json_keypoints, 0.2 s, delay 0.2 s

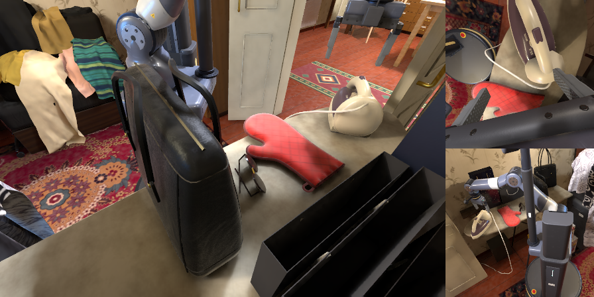R 86 583 1055, 7 -3 -100, 24 97 -1, 110. Camera 697 341 1277, -71 -12 -70, -16 99 -1
{"arm": {"points": [78.1, 586.3, 1175.0, 70.6, 520.1, 1055.9, 102.3, 646.2, 1054.8]}}

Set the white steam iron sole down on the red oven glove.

{"arm": {"points": [66.9, 645.1, 1149.5, 65.3, 579.5, 1029.8, 89.3, 707.3, 1030.1]}}
